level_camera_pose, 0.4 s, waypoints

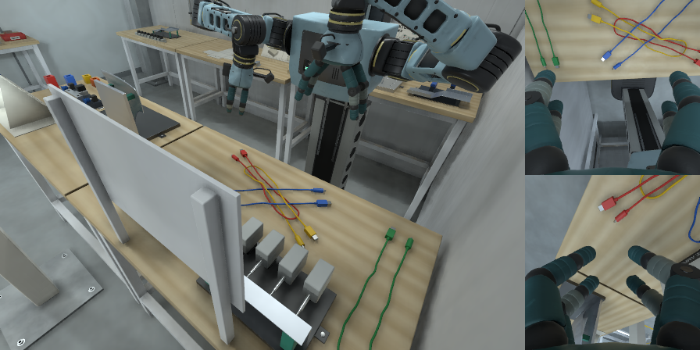R -73 351 758, -19 97 13, -5 12 -99, 32, tips 19 -24 130, 19 24 130, -19 24 130, -19 -24 130. L 147 227 524, 0 100 0, -75 0 66, 112, tips 19 66 131, 19 -66 131, -19 -66 131, -19 66 131. Base. Camera 1360, 1 64 77, 100 -2 0
R482588440481597513495512401032t500500500i500500500m500500500r500500500 L537557381500600500425500566112t500500500i500500500m500500500r500500500 B500500500

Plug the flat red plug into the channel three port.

R485603440477594524448509415038t500497500i500503501m500503501r500497501
